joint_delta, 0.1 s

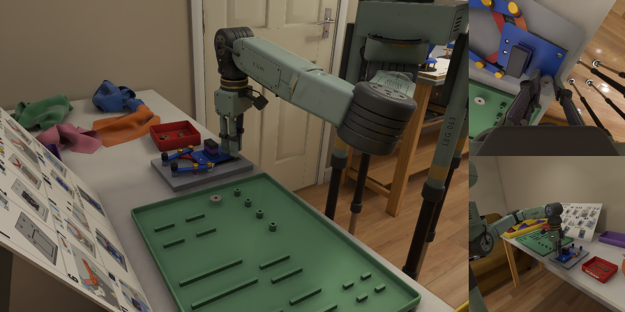R joints -20 94 76 127 78 99 157, 498 -255 54, 0 0 -100, -99 -10 0, 23. Torso joints 588. Camera 1118 265 436, -68 -57 -45, -64 76 1

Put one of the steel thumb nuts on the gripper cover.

R494511508502496486354511
